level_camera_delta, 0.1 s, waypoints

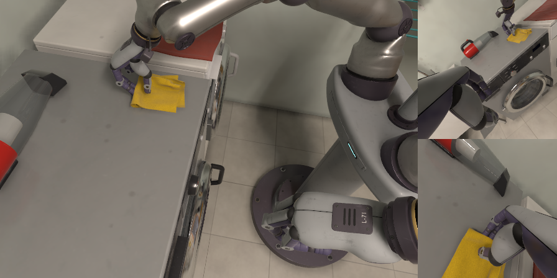R -154 546 522, 20 98 -4, -96 20 17, 23, tips 17 32 137, 24 70 138, 6 72 138, -11 30 83. L 164 426 119, 0 100 0, 96 0 -29, 40, tips 17 -23 137, 25 -80 138, 5 -80 138, -11 -31 88. Camera 574, 4 83 56, 100 -5 0

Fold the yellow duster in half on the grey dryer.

R493500502501501506509t500496500i501505500m500504500r500501505 L500500500500500500501t500501499i500500500m500500500r500500500
